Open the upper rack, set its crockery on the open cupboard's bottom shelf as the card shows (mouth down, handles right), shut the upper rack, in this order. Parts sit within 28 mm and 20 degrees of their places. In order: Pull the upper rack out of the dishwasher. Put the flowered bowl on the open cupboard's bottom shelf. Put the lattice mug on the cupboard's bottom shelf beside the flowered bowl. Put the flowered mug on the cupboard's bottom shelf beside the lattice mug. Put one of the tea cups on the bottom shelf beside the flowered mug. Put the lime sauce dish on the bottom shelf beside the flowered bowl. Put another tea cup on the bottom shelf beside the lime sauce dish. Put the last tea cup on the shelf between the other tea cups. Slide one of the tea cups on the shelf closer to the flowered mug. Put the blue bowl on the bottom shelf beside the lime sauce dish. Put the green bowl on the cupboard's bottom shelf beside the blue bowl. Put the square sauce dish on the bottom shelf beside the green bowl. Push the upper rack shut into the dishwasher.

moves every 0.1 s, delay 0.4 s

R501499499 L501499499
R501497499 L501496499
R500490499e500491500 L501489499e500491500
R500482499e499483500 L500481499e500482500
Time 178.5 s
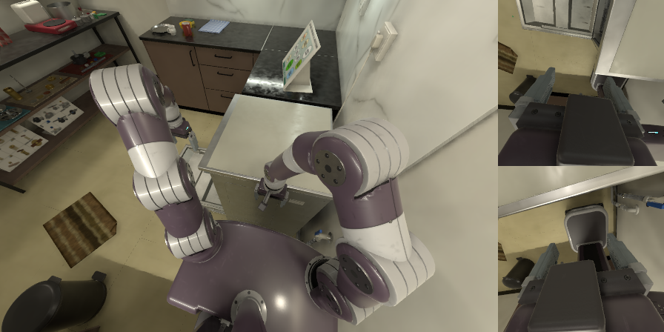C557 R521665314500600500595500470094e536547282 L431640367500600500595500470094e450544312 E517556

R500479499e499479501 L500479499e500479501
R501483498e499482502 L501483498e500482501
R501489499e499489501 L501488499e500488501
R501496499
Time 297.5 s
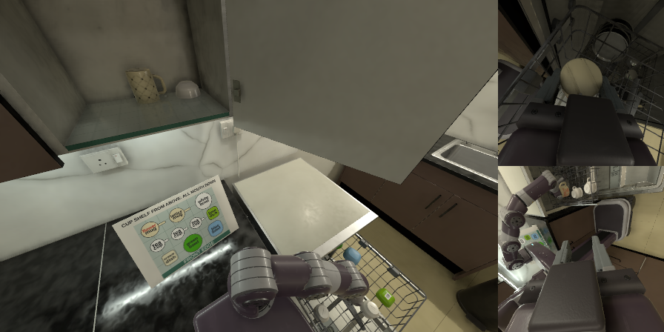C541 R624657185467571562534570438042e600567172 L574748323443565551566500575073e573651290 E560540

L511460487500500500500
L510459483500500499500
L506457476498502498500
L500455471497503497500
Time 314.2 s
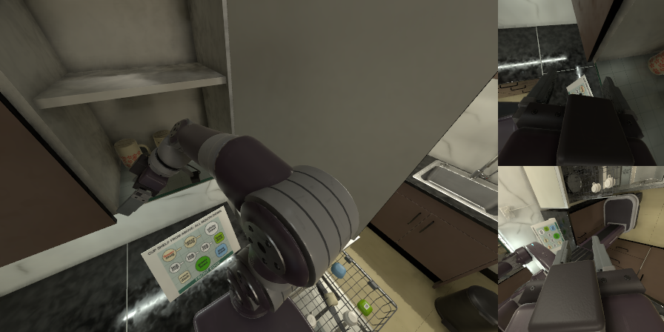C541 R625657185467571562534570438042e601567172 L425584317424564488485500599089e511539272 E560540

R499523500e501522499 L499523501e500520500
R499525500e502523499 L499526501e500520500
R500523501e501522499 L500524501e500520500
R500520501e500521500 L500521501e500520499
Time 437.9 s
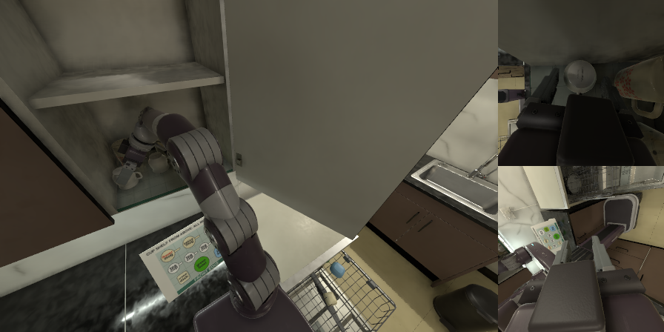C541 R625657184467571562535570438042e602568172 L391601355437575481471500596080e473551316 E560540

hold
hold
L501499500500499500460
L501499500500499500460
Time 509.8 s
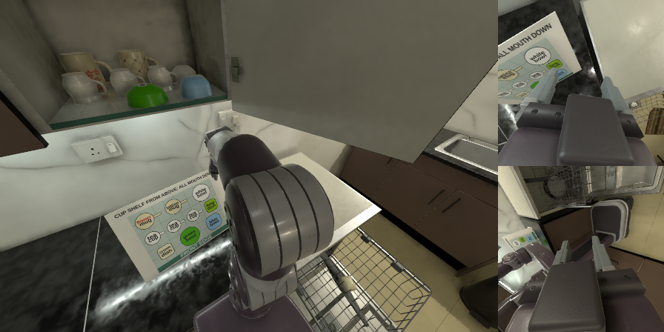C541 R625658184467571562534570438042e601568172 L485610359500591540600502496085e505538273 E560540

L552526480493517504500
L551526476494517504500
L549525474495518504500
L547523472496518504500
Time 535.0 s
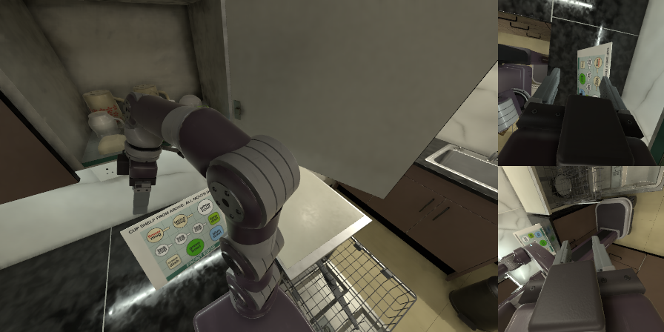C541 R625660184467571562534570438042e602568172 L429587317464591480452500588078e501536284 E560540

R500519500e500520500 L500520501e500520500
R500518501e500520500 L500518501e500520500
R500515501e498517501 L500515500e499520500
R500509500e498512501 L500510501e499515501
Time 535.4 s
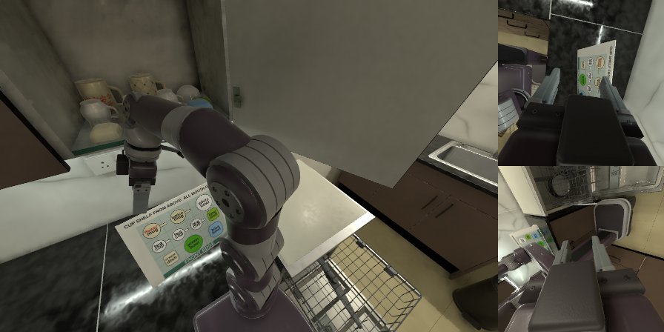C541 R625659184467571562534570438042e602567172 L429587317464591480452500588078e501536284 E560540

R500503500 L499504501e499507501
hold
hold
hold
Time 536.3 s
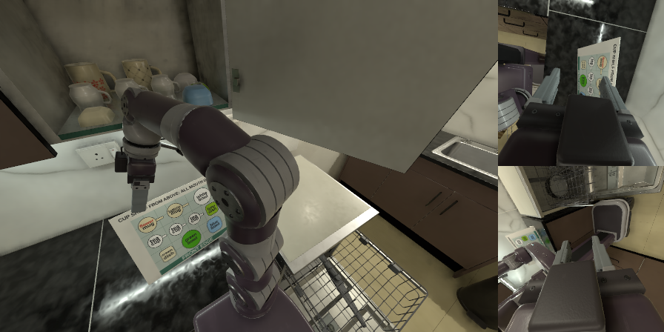C541 R625658184467571562534570438042e602568172 L429585317464591480452500588078e501537284 E560540

R499544531508499506500
R499544532508500505500
R498545532508500504500
R497546531507500504500
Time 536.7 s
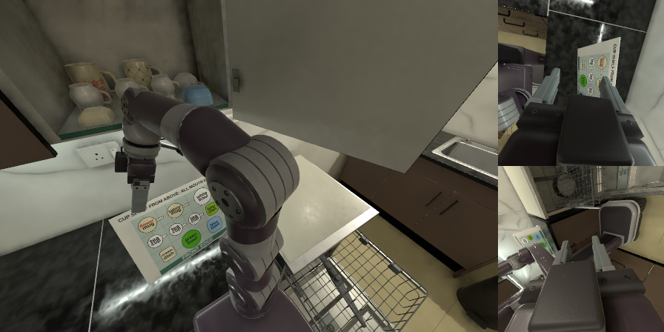C541 R625669192462562568530578445042e608576171 L429585317464591480452500588078e501537284 E560540

R496546532506500503500
R496545532505501502500
R496545532505502502500
R495545532504502502500
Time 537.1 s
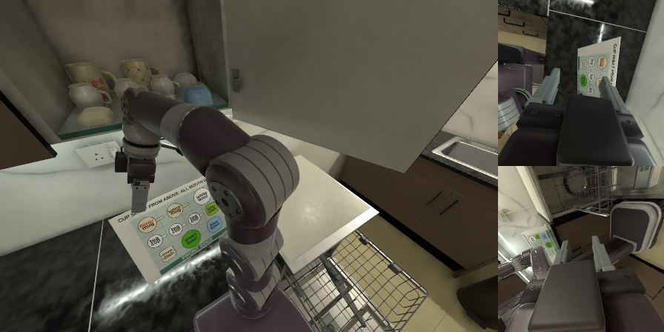C541 R624689206456550575524587456042e618597174 L429585317464591480452500588078e501537284 E560540

R494545532503502501500
R494544531503502500500
R494537526
R495527519
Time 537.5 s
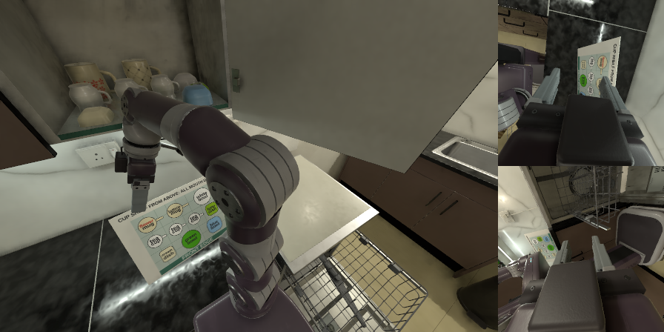C541 R622710220454541579519591464042e623619180 L429585317464591480452500588078e501537284 E560540

R498515511
R500505503500501499500
R500500500
hold
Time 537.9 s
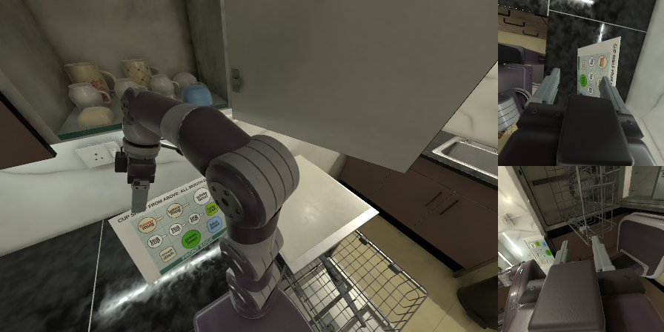C541 R620727233454537581518593467042e622640189 L429585317464591480452500588078e501537284 E560540

R499500501
R497502506
R493505512
R490508517
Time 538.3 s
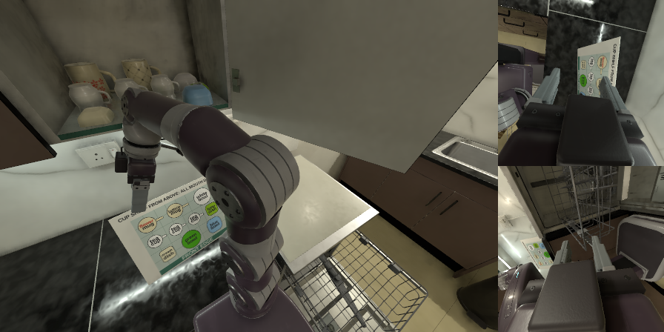C541 R619730234455537581518593467042e621643190 L429585317464591480452500588078e501537284 E560540

R488510519
R487511521
R488510520500501500500
R489508517
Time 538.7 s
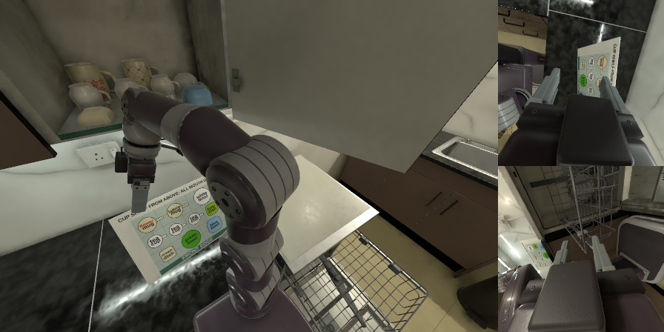C541 R617731238455538581518593467042e621644192 L429585317464591480452500588078e501537284 E560540

R491507513
R496504507
R499500502
hold
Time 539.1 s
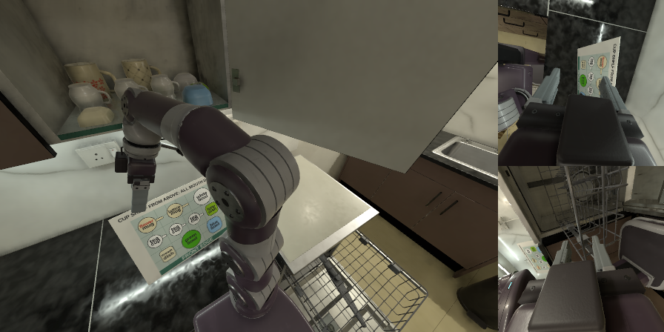C541 R612736247455537581518593467042e620647199 L429585317464591480452500588078e501537284 E560540

hold
R500500500500500499460
R500500500500500499460
R500500500500500500460
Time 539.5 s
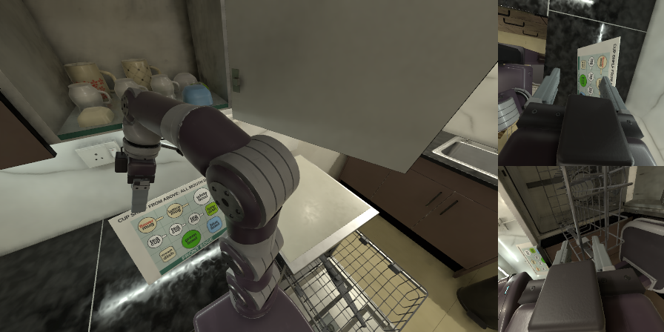C541 R610738250456537581518593467042e619649202 L429585317464591480452500588078e501537284 E560540

hold
R500498500
hold
hold
hold
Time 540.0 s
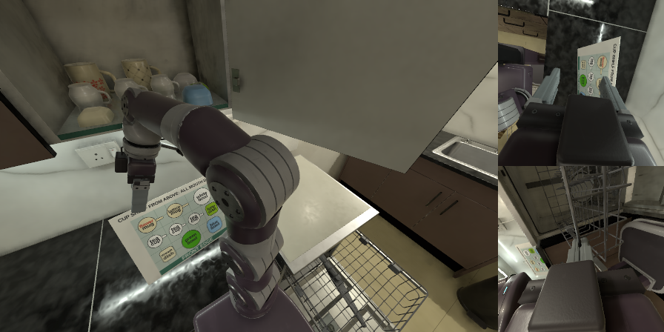C541 R610738250456538581518593467005e619649202 L429585317464591480452500588078e501537284 E560540

R497498504
R493498512
R488498521
R485498527
R482498531501499500500
R480498535
R478498538
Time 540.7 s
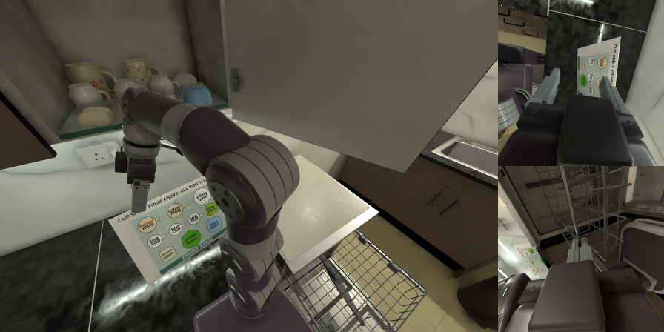C541 R609738252456538581518592467005e619648204 L429585317464591480452500588078e501537284 E560540

R478498538
R478498538
R478498538500499500500
R478498538
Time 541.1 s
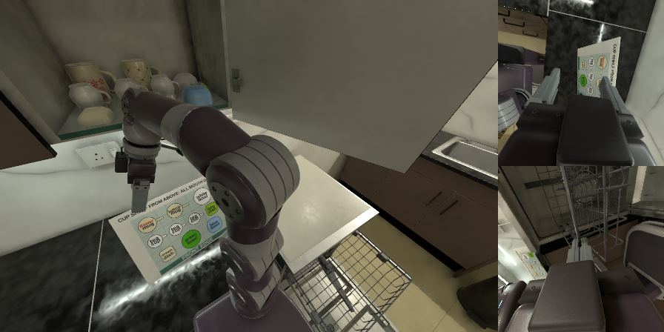C541 R602738266457538582518592466005e617647216 L429585317464591480452500588078e501537284 E560540

R478498538500499500500
R479498537
R479498537500500500500
R479498537
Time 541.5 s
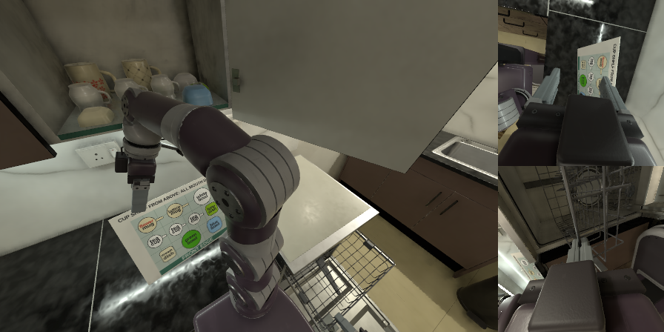C541 R592738283457538582518592466005e611647232 L429585317464591480452500588078e501537284 E560540

R478498537
R478498537
R478498538
R478498537
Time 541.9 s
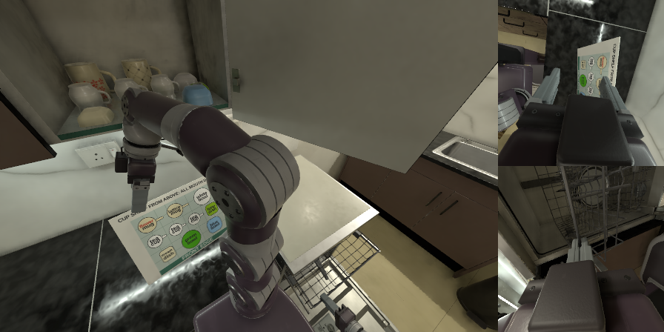C541 R583738300458539582519592466005e601647247 L429585317464591480452500588078e501537284 E560540

R478498537
R479498535501500500500
R482498530
R485498525500500500500
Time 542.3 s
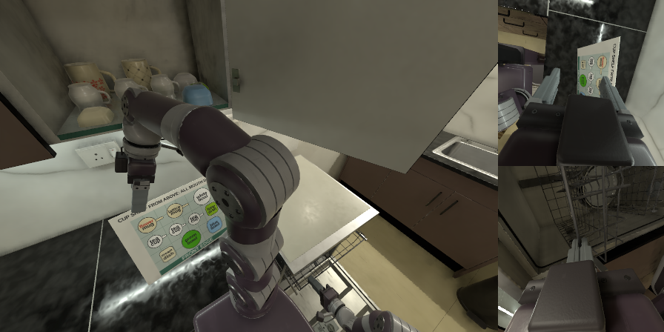C541 R573738317459539582518592466005e589648258 L429585317464591480452500588078e501537284 E560540

R488498521500501500500
R492498514
R497498506
hold
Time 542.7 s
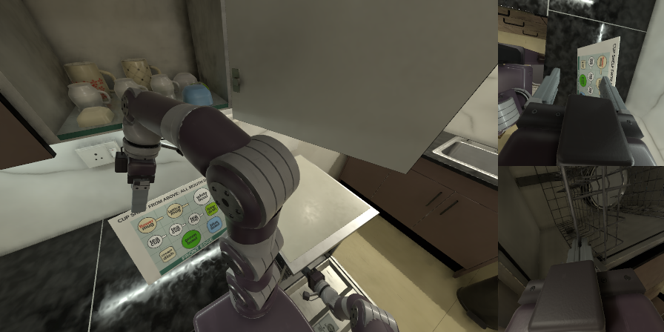C541 R564738333459539582518592466005e579650264 L429585317464591480452500588078e501537283 E560540

hold
R500498501
R499498502
R498498503
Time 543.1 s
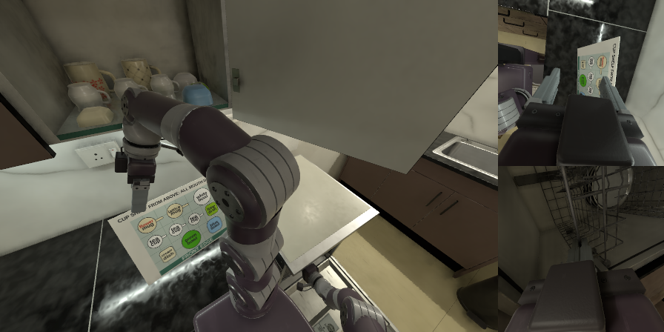C541 R561738339459539582518592465005e575652265 L429585316464591480452500588078e501537283 E560540

R498498504
R498498504
R498498503
R499498502
R499498502
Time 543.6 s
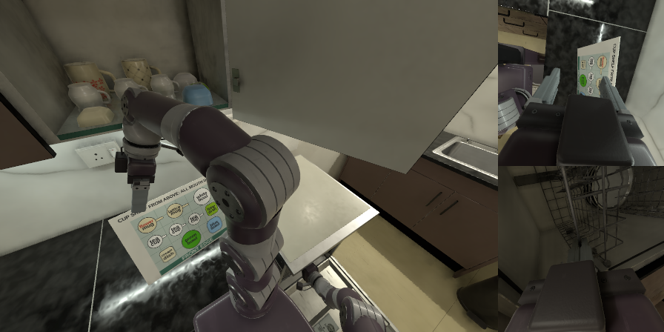C541 R561738340459539582518592465005e574652265 L429585316464591480452500588078e501537283 E560540

R499498502
R499498502
R499498502
R499498502
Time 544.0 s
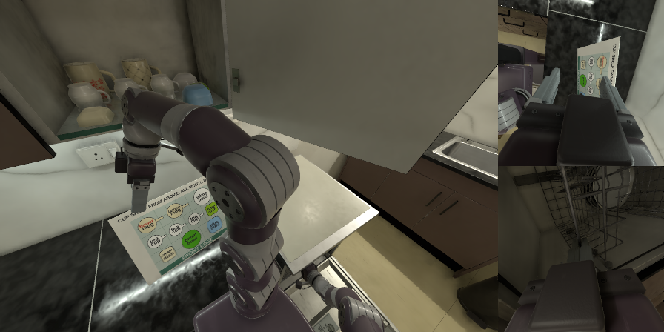C541 R560738341459539582518592465005e574653265 L429585316464591480452500588078e501537283 E560540

hold
R499498502
hold
R500499499500500500500
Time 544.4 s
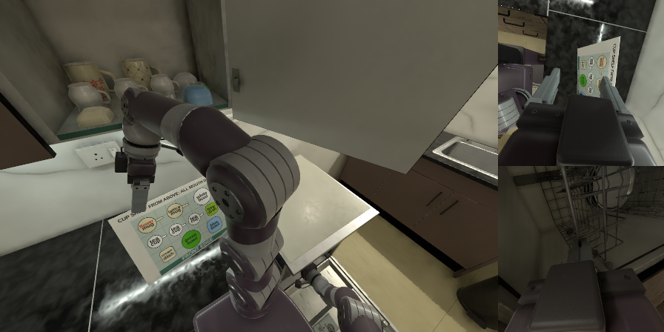C541 R560738342459539582519592465005e573653266 L429585316464591480452500588078e501537283 E560540

R500498499
hold
hold
hold
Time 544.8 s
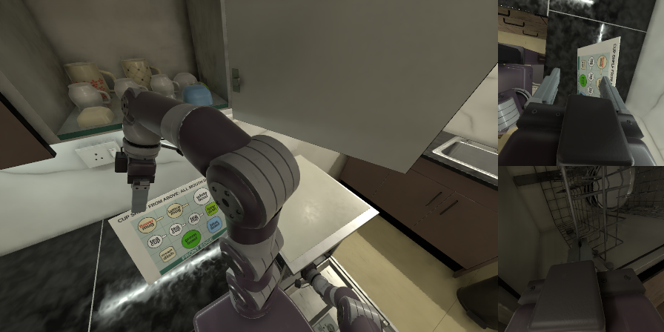C541 R559738342459539582519592465005e573653266 L429585317464591480452500588078e501537284 E560540

hold
R500498500500500501537
hold
R500498499
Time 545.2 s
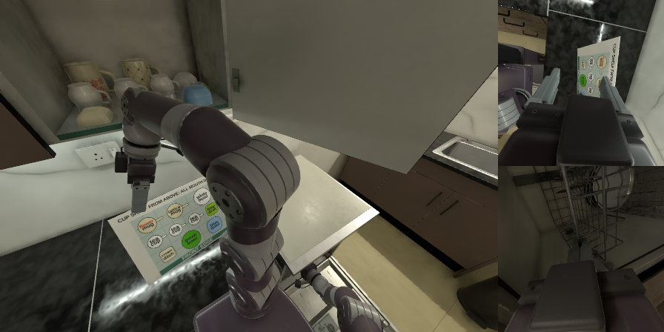C541 R560738342459539582519592465005e573653266 L429585316464591480452500588078e501537283 E560540

hold
hold
hold
hold
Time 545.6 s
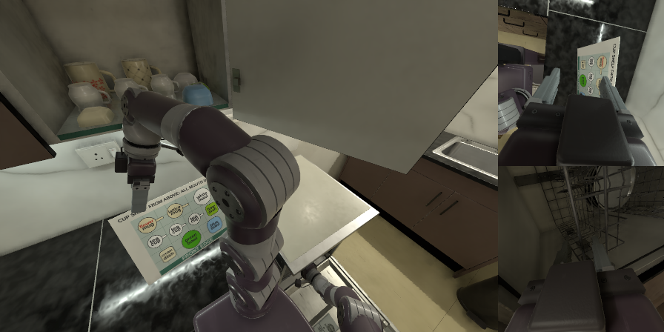C541 R560737342459539582518592465042e573653266 L429586316464591480452500588078e501537283 E560540

R502497495
R505494489
R509491483
R511489477
R514488471501500500500
R517489466
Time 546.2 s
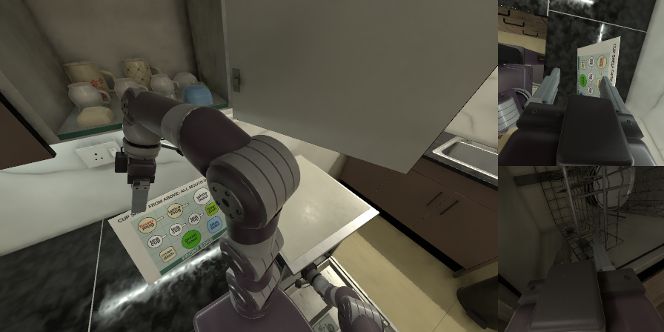C541 R560737341459539582518592465042e574652266 L429586316464591480452500588078e501537283 E560540

R520490460
R523490455
R521491459
R517493467
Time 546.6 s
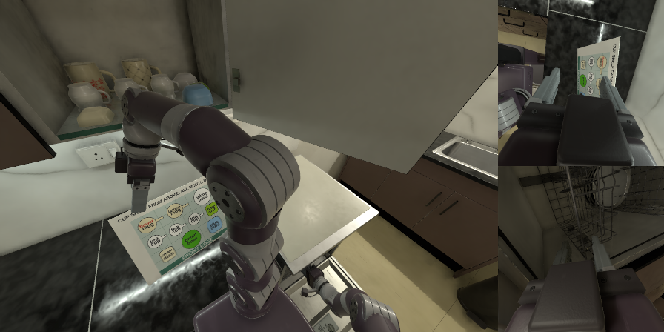C541 R565733331460539583518592465042e580644265 L429586316464591480452500588078e501537283 E560540

R511496479
hold
hold
R500499500
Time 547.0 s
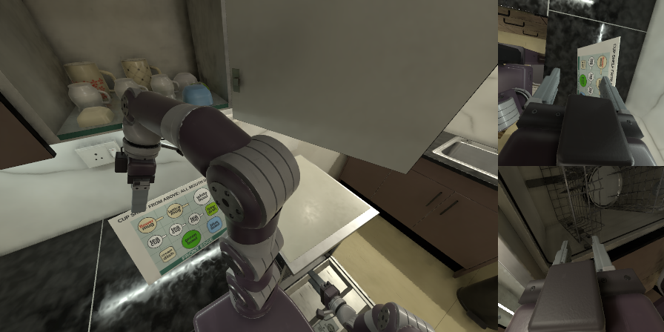C541 R574729314460539583518592466042e592638258 L429585316464591480452500588078e501537283 E560540

hold
R501499499
hold
R501499499
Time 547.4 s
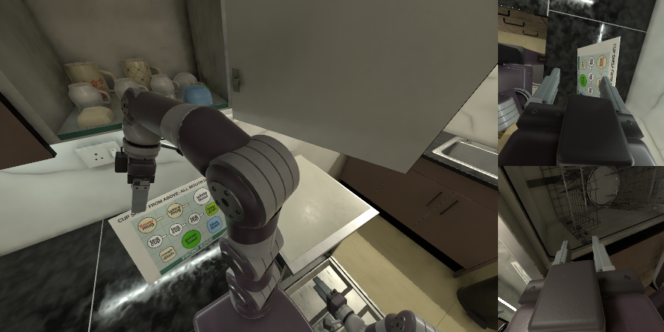C541 R577728308460539583518592466042e596637255 L429585317464591480452500588078e501537284 E560540

hold
hold
hold
hold
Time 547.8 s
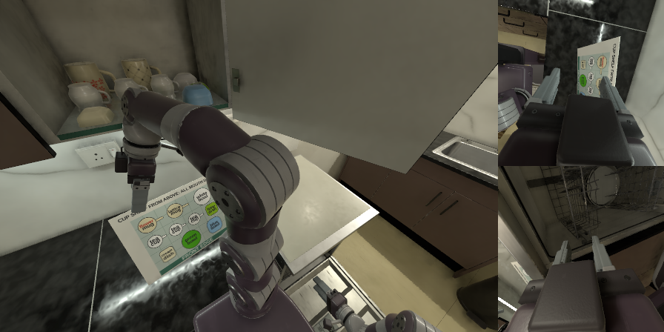C541 R577728308459539583518592466042e596637255 L429585317464591480452500588078e501537284 E560540

hold
hold
hold
hold
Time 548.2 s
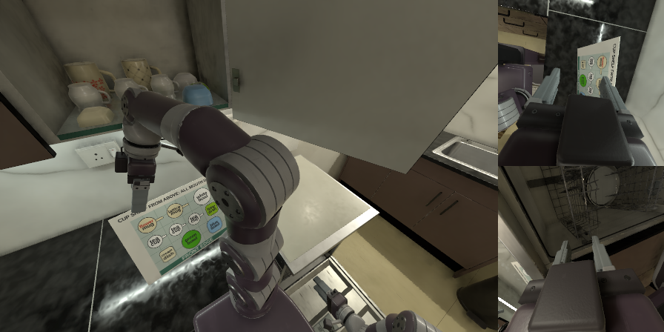C541 R577728308459539583518592466042e596636255 L429585317464591480452500588078e501537284 E560540

hold
hold
hold
hold
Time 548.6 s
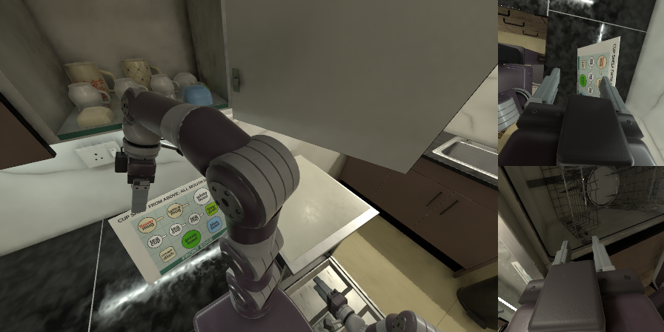C541 R577728308459539583518592466042e596636255 L429585317464591480452500588078e501537284 E560540

done
